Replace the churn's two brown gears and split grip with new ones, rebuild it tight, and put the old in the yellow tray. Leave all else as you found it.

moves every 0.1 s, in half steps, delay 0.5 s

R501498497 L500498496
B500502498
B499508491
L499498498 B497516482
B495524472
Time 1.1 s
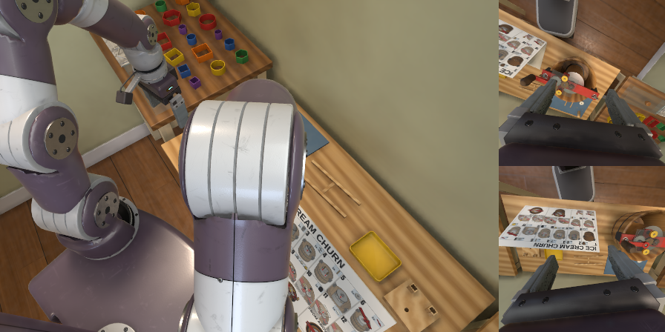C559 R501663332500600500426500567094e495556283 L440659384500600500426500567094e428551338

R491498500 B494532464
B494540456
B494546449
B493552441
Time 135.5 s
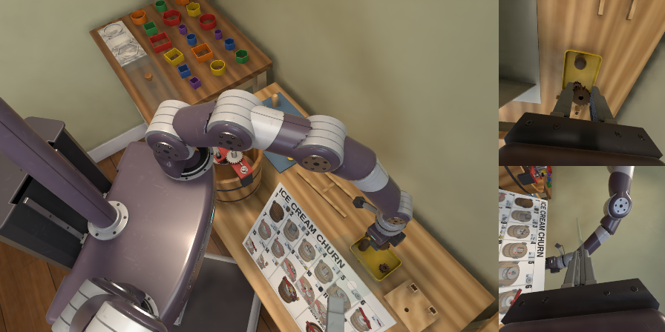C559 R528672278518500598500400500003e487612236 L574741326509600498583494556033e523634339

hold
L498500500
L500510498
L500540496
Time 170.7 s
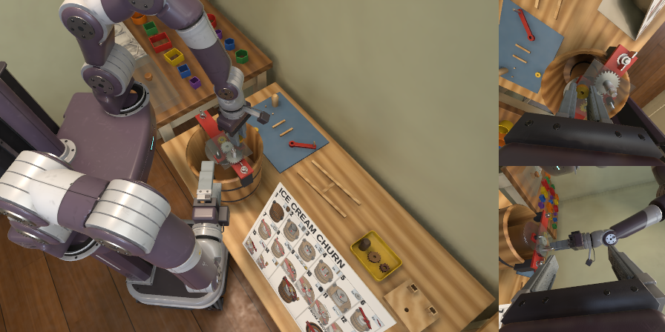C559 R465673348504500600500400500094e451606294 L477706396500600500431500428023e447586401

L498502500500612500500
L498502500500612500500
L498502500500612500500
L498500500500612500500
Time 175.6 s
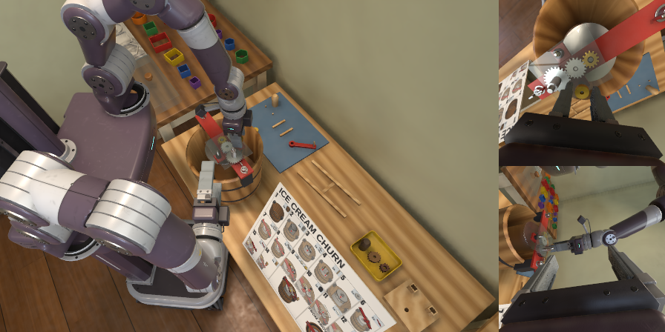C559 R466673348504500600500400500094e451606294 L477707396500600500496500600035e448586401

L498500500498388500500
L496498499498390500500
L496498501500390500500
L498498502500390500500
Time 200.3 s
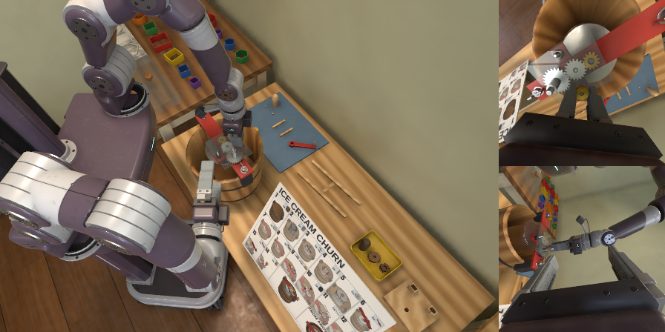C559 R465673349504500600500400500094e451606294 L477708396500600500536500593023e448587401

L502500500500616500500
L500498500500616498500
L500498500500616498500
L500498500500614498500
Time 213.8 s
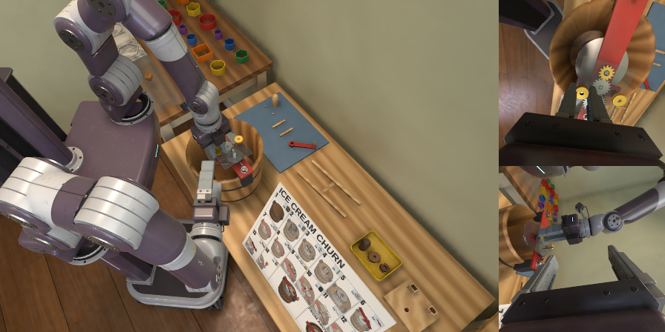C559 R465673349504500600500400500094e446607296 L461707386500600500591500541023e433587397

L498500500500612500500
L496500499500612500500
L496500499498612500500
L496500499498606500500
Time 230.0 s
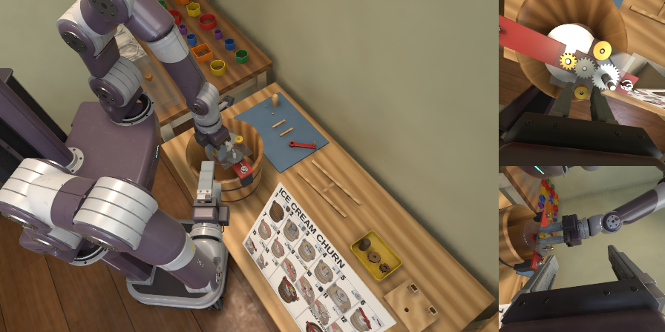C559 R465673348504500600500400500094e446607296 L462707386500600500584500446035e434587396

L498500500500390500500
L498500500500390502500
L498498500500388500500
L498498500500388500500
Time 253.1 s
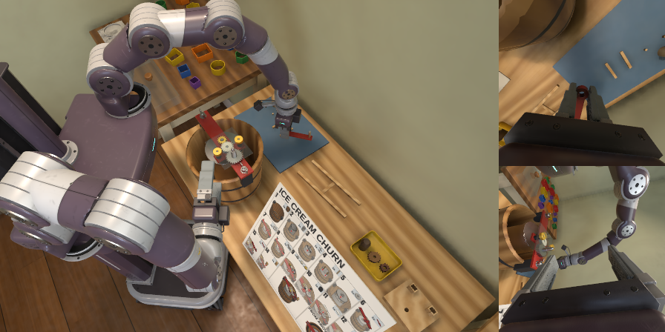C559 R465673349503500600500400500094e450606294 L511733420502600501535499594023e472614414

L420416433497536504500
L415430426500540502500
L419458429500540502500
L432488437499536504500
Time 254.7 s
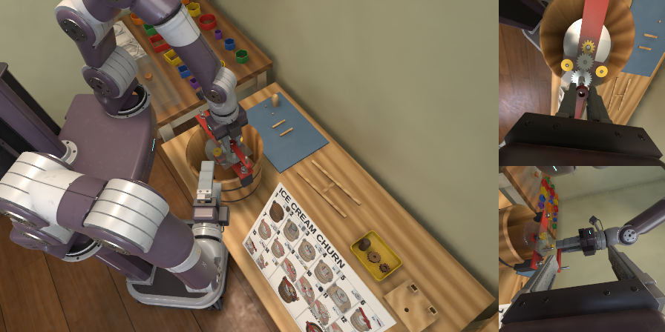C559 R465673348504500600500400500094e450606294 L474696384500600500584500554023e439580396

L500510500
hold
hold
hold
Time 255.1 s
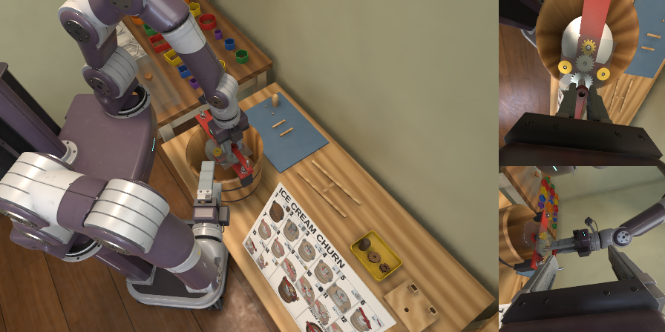C559 R465673348504500600500400500094e450606294 L474702384500600500584500554023e443583394

L500502500
L500496500
L500494500
hold
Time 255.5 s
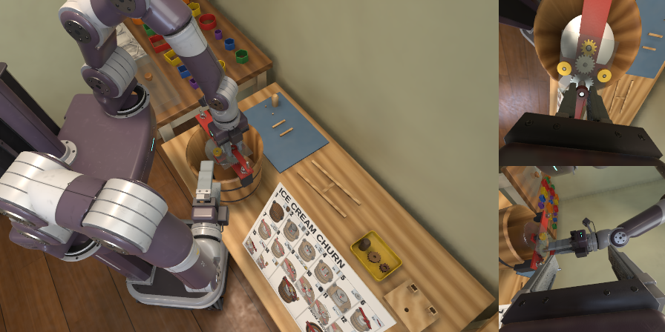C559 R465673349504500600500400500094e450606294 L474703384500600500584500554023e444583394

hold
L500498500
L500502500500500498515
L500504500500500500513
L498502500
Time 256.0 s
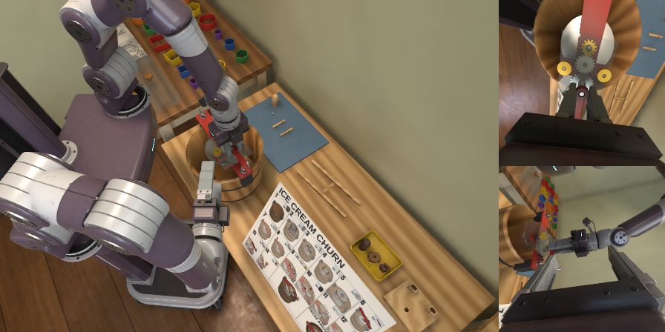C559 R466673348504500600500400500094e450606294 L474702384500600501584500554023e443583394

hold
L496494501
L496478501
L498460502
L502452514500492500500
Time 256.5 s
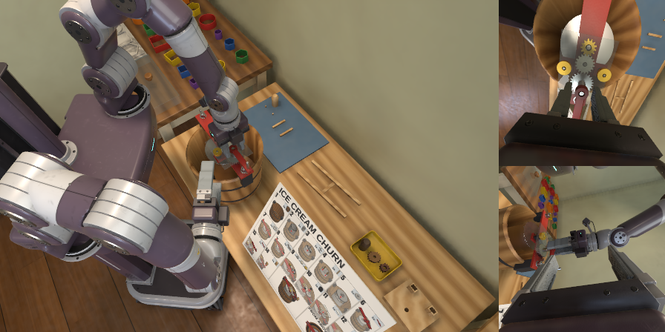C559 R465673348504500600500400500094e450606294 L474703384500600501584500554036e444584394

L511456532500482500507
L523474567500462500500
L534498599500444500500
L539524616500434500500
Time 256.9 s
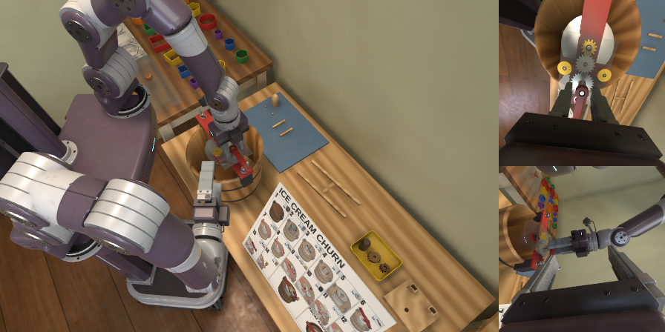C559 R465673348504500600500400500094e450606294 L474700384500600500584500554036e441581395

L540542621502432500500
L539560616502436498500
L536572610502440498500
L534578609502444498500
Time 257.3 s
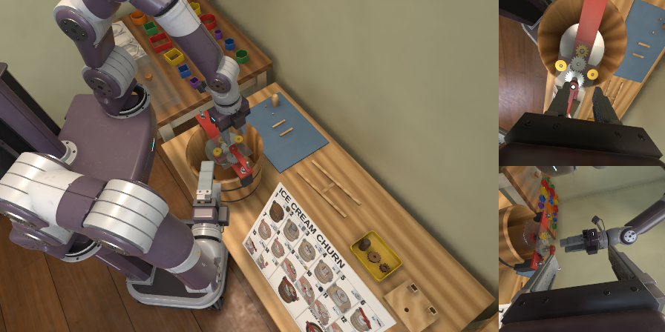C559 R465673348504500600500400500094e450606294 L477693394500600500572500570043e439579403

L536582610504446499500
L534582609504448499500
L532582609502450498500
L532578607502454498500
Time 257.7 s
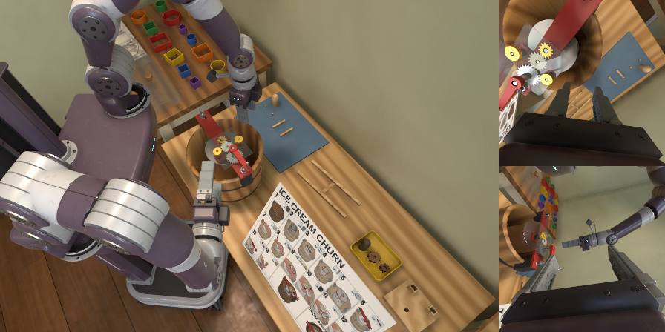C559 R466673349504500600500400500094e450606294 L486703418500600499531501595043e452588416

L532578607502456498500
L534578607502458498500
L534580607504460499500
L531574593504468499500
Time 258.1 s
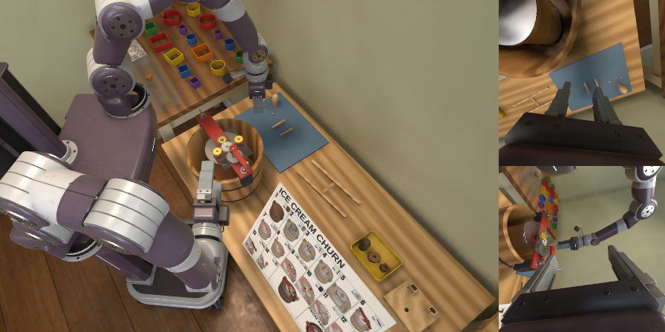C559 R466673349504500600500400500094e450606294 L494721442499600499492501600043e463605432

L525562577503476496500
L516544558503484496500
L510528538
L505514517502496498500
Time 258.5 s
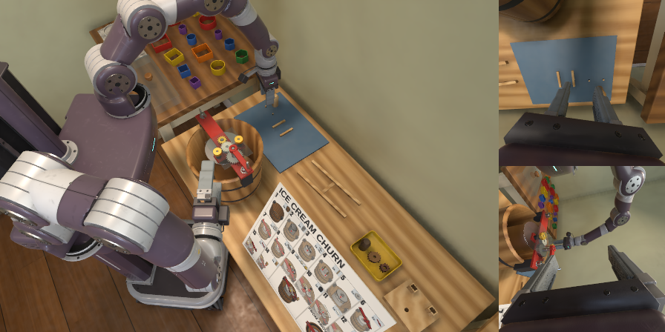C559 R465673349504500600500400500094e450606294 L502738465499600499461501592043e467627447

L499504504502498498500
hold
hold
hold
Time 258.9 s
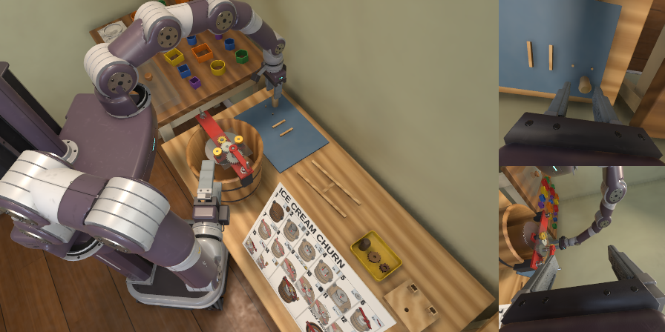C559 R466673349504500600500400500094e450606294 L507749480499600499447500585043e467643453

hold
L500498498
L501496496
hold
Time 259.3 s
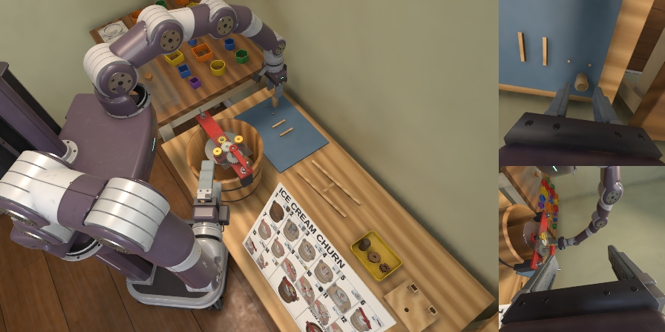C559 R465673349504500600500400500094e450606294 L507751481500600500446500584043e467644453

hold
hold
L498514500
L498530500
L496540497
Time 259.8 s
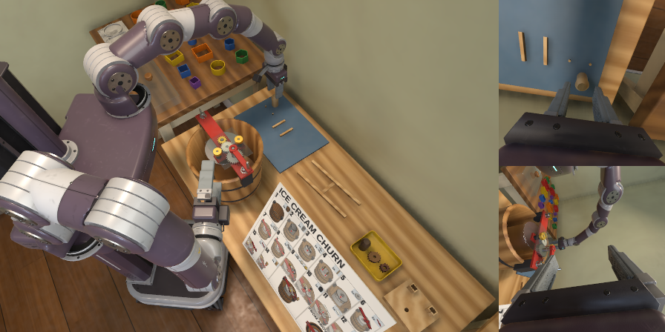C559 R466673349504500600500400500094e450606294 L507751481500600500446500584043e467644453

L498540498
L498536500
L500530500
L498516500
L498504498
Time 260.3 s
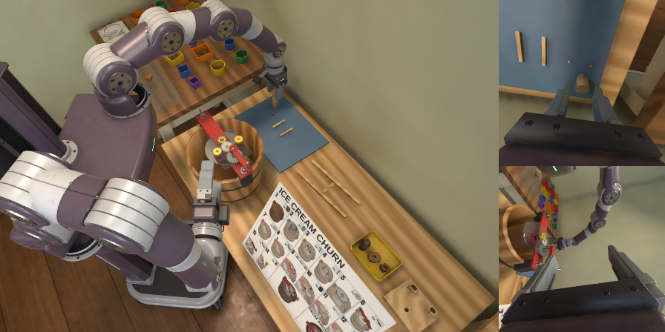C559 R465673349504500600500400500094e450606294 L507755481500600500446500584043e467650453

hold
L498496498500500500460
L498496500500500500460
L498498500500500500466
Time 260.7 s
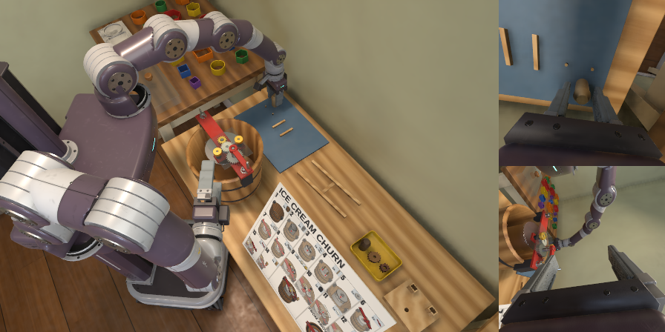C559 R466673349504500600500400500094e450606294 L507763481500600500446500584043e467657453

hold
L498496498
L496486497
L498474500
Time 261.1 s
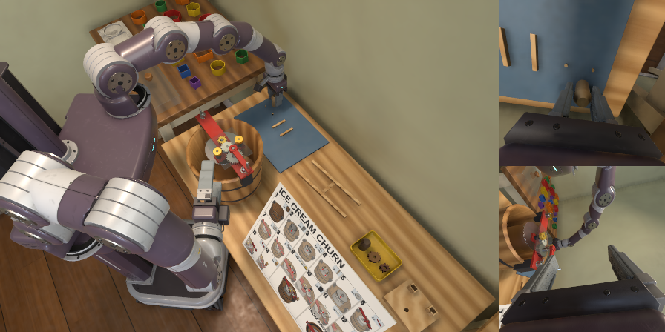C559 R465673349504500600500400500094e450606294 L508763481500600500446500584028e467657453

L498468500
L498470500
L498480498
L498490498
hold
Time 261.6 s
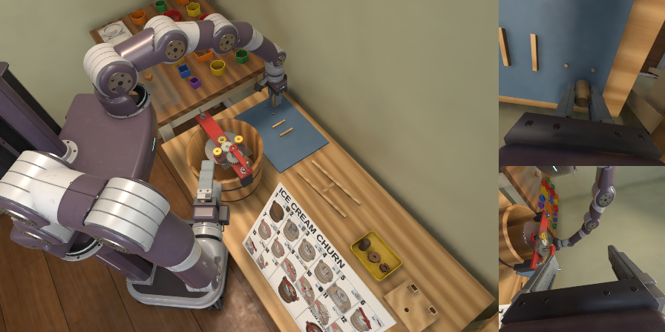C559 R466673349504500600500400500094e450606294 L508762481500600500446500584028e467654453

hold
L495474491
L493448481500502500500
L487430449500506500500
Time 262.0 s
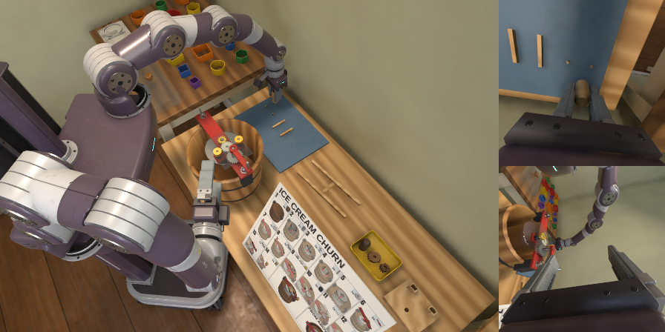C559 R465673349504500600500400500094e450606294 L507757481500600500446500584028e467650453

L480422415500508500500
L476420392500510502500
L476420380498514502500
L478422379498516502500
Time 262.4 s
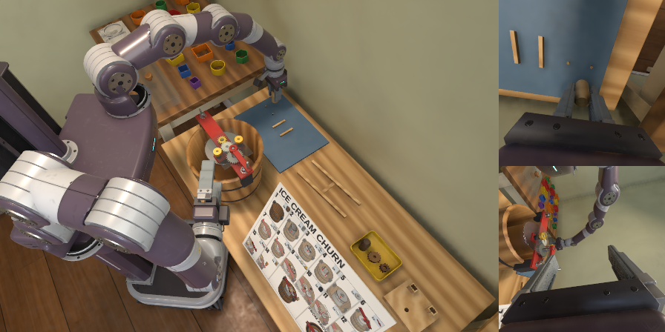C559 R466673349504500600500400500094e450606294 L507754480500600500446500584028e467644452

L480420379498516502500
L480420383497518504500
L479420385498520502500
L475422384498522502500
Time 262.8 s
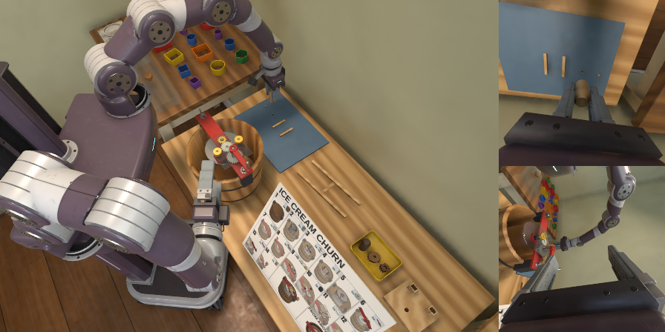C559 R465673349503500600500400500094e450606294 L504738462501600501452499588028e467620441

L472420381498524502500
L472420378498526502500
L472424378498528502500
L471426377497530504500
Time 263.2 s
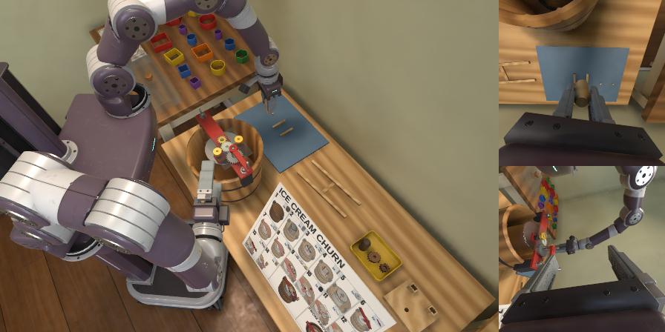C559 R466673349503500600500400500094e450606294 L500721437501600501464499593028e463602424

L470428379497530504500
L474426380498530502500
L476426382498530502500
L476434392498528502500
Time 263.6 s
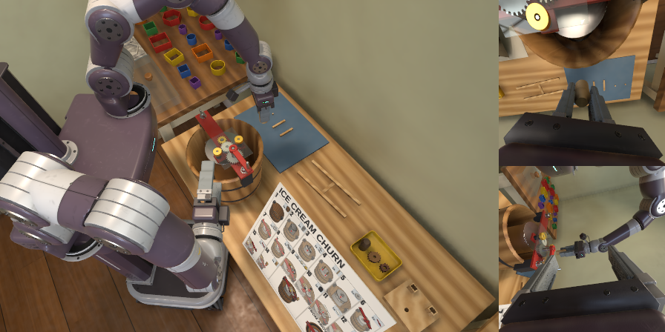C559 R465673349503500600500400500094e450606294 L495704412501600501481499598028e453588408

L478444405498526502500
L486458431498520502500
L491472456498514502500
L494486479
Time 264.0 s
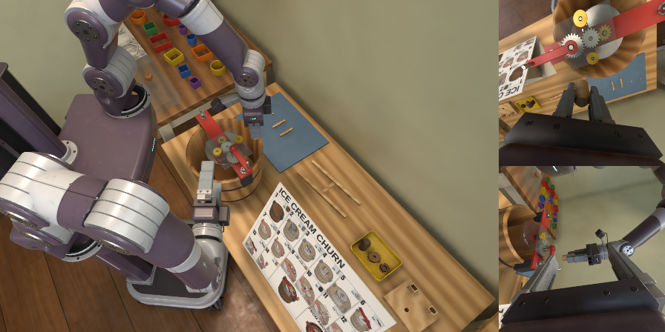C559 R465673348503500600500400500094e450606294 L489688386501600502503498600028e441580396

L497494493
hold
hold
hold
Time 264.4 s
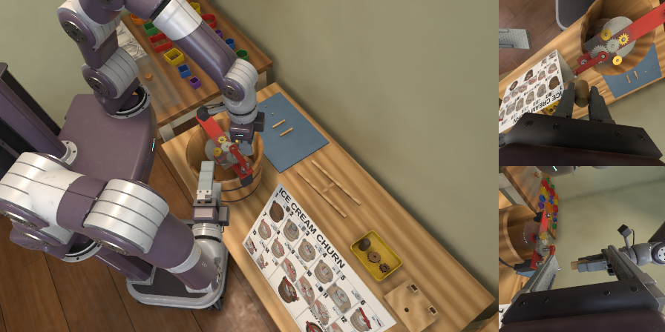C559 R465673348503500600500400500094e450606294 L486678368501600501520499598028e437577391

hold
hold
L497500504
hold
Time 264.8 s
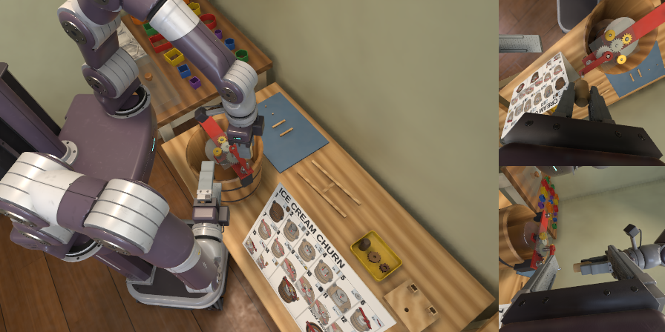C559 R465673348504500600500400500094e450606294 L486677366500600500522500598028e437577391

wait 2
L496516501
L491532503498500500500
L491536505
L493534503
L495528503
L496520501
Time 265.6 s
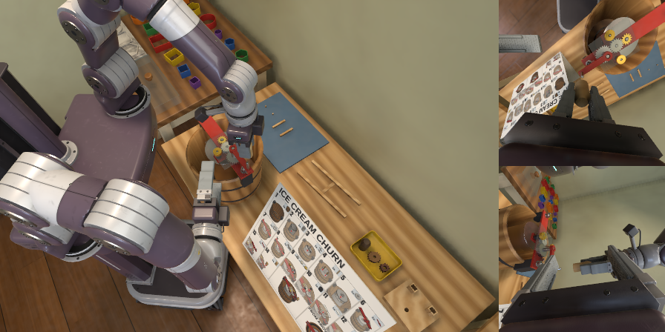C559 R465673348504500600500400500094e450606294 L486677367500600500521500598028e437578391

L498516502
L498514502
L498508502
L498502502
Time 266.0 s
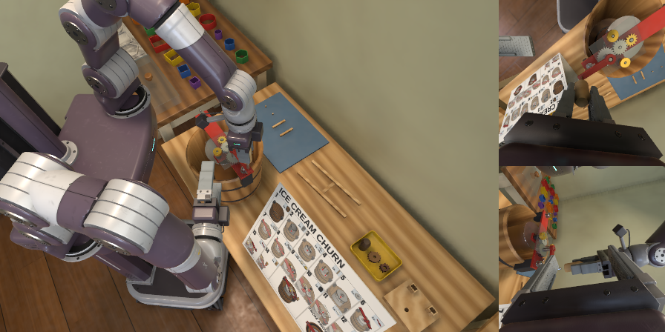C559 R465673348504500600500400500094e450606294 L484686367500600500522500598028e440580390

hold
hold
L498506502
L500514502
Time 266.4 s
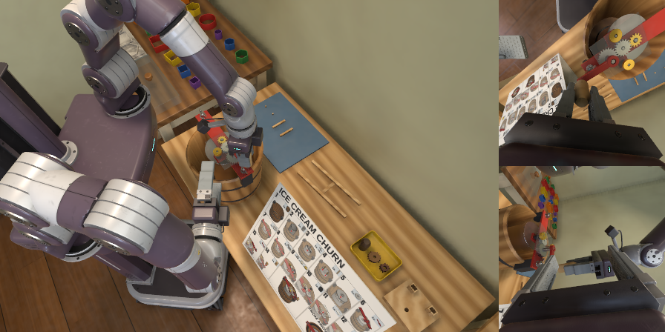C559 R465673348504500600500400500094e450606294 L484689367500600500522500598028e441582389

L500518502
L500518500
L498516500
L496514499
L498508502
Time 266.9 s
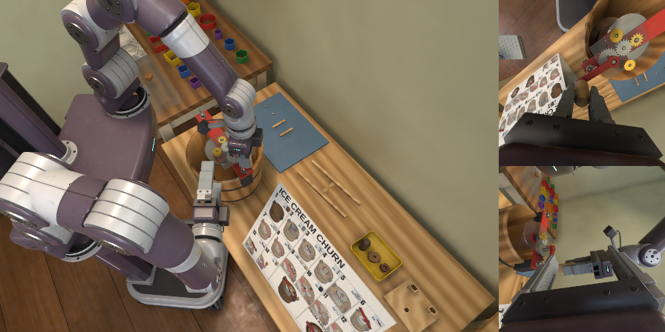C559 R465673348504500600500400500094e450606294 L484691367500600500522500598028e442582389

hold
hold
hold
L495502503
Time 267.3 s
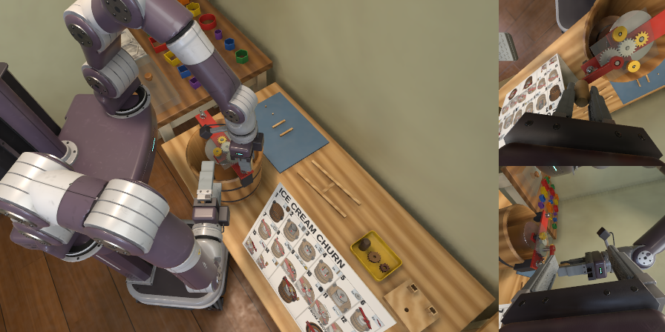C559 R465673348504500600500400500094e450606294 L485695367500600500522500598028e444584388

L495498503
L497496504
L498494502
hold
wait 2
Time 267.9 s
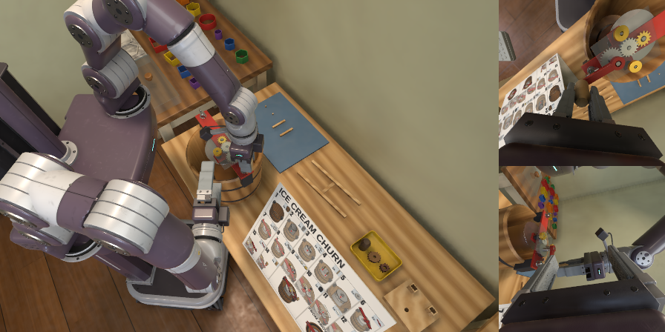C559 R465673348504500600500400500094e450606294 L485695367500600500522500598028e444584388

R498520502
R498544502
R500562500
R500570502
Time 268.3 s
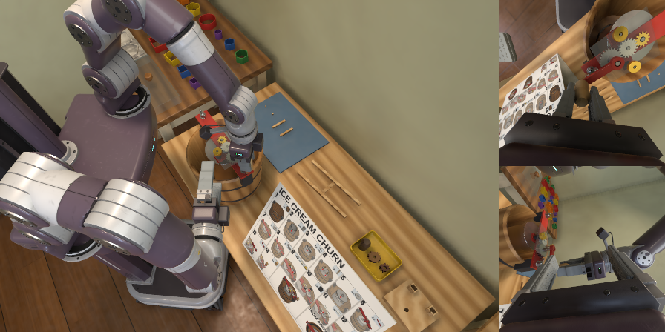C559 R465673348504500600500400500094e450606294 L485694367500600500521500598028e444584388

R498574502
R496572501
R496560501
R496538501
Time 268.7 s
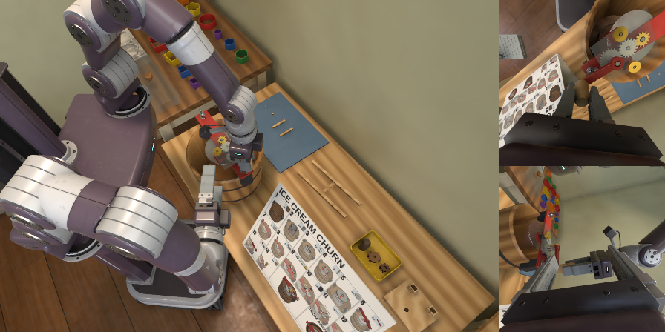C559 R466681348503499600500400499094e454614293 L484694367500600499521500598028e444584388

R498518502
R498506500
hold
hold
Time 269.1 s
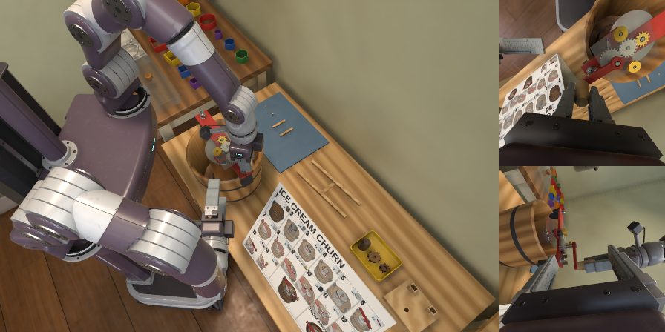C559 R465696348503499600500400499094e458629292 L485694367500600500521500598028e444584388

L498500502
L498500502500500500518
L498500502
hold
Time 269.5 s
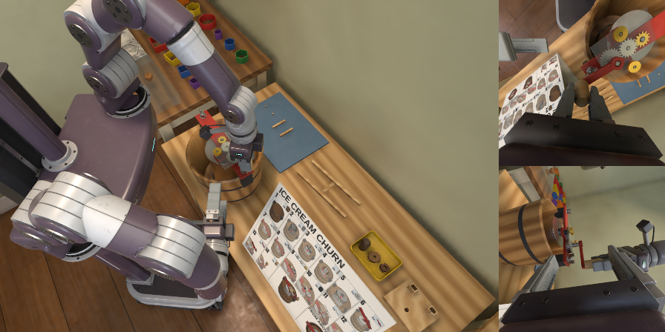C559 R465699348503500600500400500094e459631291 L485694367500600500521500598028e444584388

hold
L498496502
L498478502
L499458504
L499444508
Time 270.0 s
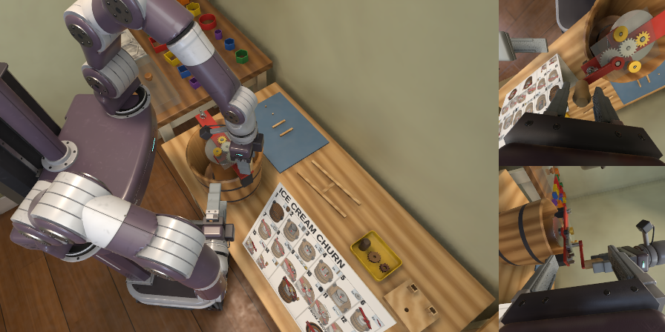C559 R465699348504500600500400500094e459631291 L485695367500600500521500598046e444584388

L502438514500500500540
L512442535500500502540
L522450550500500502540
L522464548500500500540
L514478537502500500540
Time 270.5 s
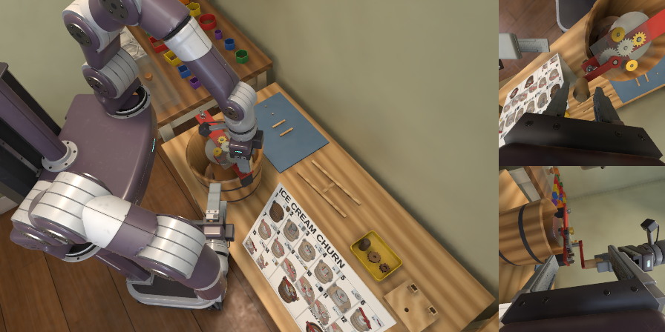C559 R465699348503500600500400500094e459631291 L485689367500600500522500598046e440580390

R498498502 L507490519502500500536
L501496506
hold
hold
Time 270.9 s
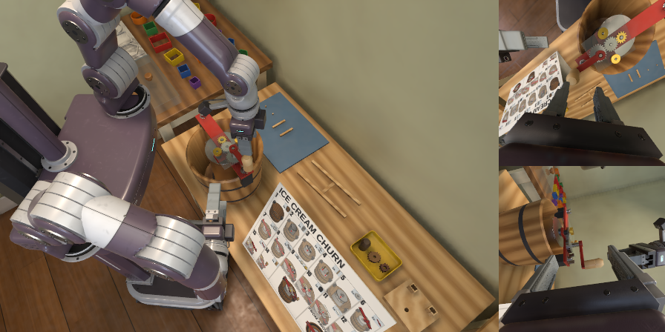C559 R465699348504500600500400500094e459631291 L488677375500600499521501598046e437576396

hold
hold
hold
hold
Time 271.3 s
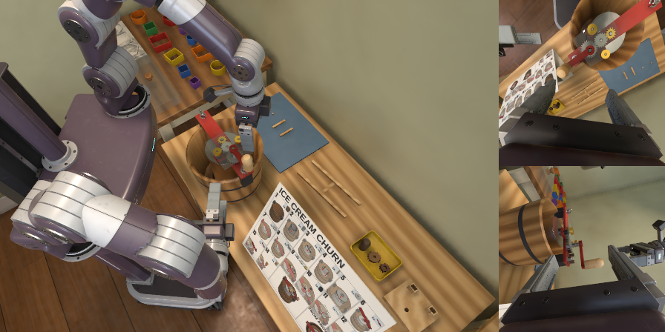C559 R465699348504500600500400500094e459631291 L490675378500600499522501598094e437576397

hold
hold
hold
hold
